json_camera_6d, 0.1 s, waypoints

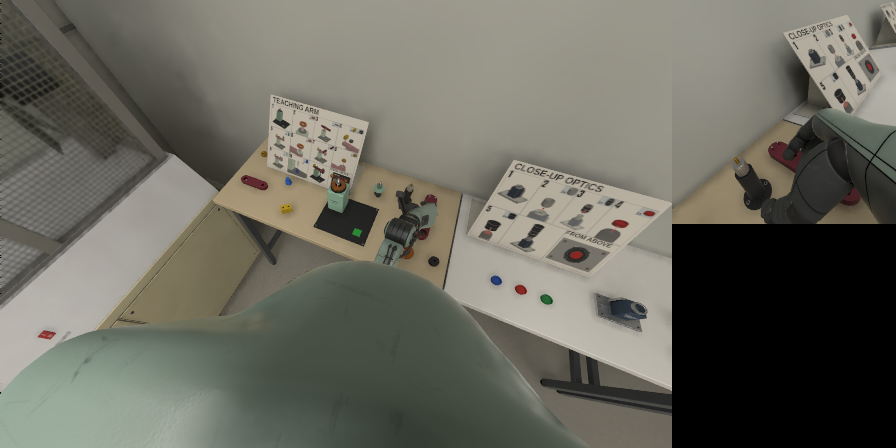R 288 -74 838, -5 -33 94, 100 -2 5, 40, tips 20 15 149, 20 97 150, 8 53 90, -13 48 80. Base. Head 16 60. Camera 785, 0 -50 -87
{"arm": {"position": [0.288, -0.074, 0.838], "rotation": [-0.007, -0.943, -0.334, 0.999, -0.024, 0.046], "gripper": 0.040, "thumb": [0.020, 0.015, 0.149], "index": [0.020, 0.097, 0.150], "middle": [0.008, 0.053, 0.090], "ring": [-0.013, 0.048, 0.080]}, "base": [0.000, 0.000, 0.000], "head": [0.274, 1.049]}

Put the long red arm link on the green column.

{"arm": {"position": [0.331, -0.060, 0.846], "rotation": [0.175, -0.967, -0.185, 0.977, 0.194, -0.086], "gripper": 0.040, "thumb": [0.019, 0.016, 0.149], "index": [0.020, 0.097, 0.150], "middle": [0.008, 0.052, 0.089], "ring": [-0.013, 0.048, 0.080]}, "base": [-0.001, 0.000, 0.000], "head": [0.274, 1.049]}
